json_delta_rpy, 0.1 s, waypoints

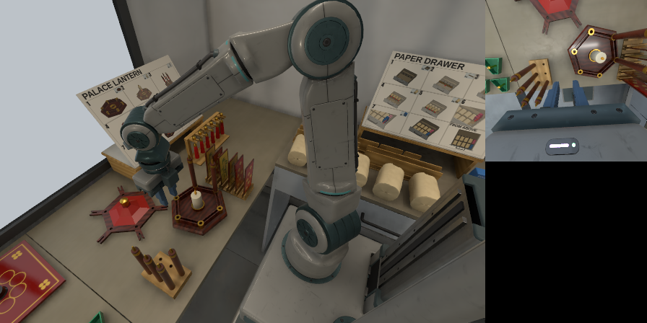R 449 112 1035, 0 0 -100, -1 -100 0, 26. Base. Camera 101 339 1525, 34 -63 -70, -87 -49 1

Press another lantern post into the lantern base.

{"arm": {"position": {"x": 0.8, "y": 65.3, "z": -7.9}, "rotation": {"roll": 0.0, "pitch": 0.1, "yaw": 0.1}}, "base": {"forward": 0.1, "left": 0.0, "turn_left": 0.0}}
